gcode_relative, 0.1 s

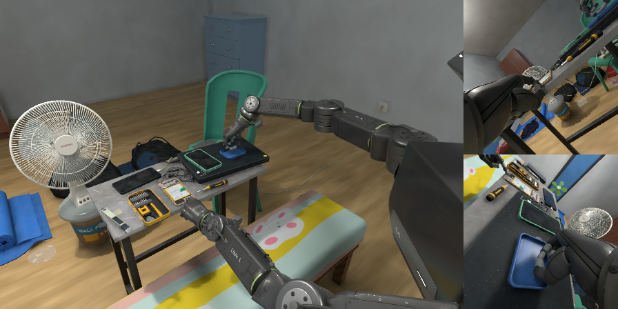R 543 -589 37, 0 0 -100, 92 38 -1, 0, tips 15 33 91, 16 43 92, 6 37 54, -8 36 48, -18 35 44. L 628 -247 -19, 42 -41 -81, -59 56 -59, 0, tips 27 -66 79, 24 -92 102, 5 -34 54, -8 -31 50, -19 -32 46. Camera 416 414 602, 11 -86 -50, -99 -12 0

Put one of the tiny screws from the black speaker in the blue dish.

T1 G91 G1 X0.3 Y0.1 Z-1.6
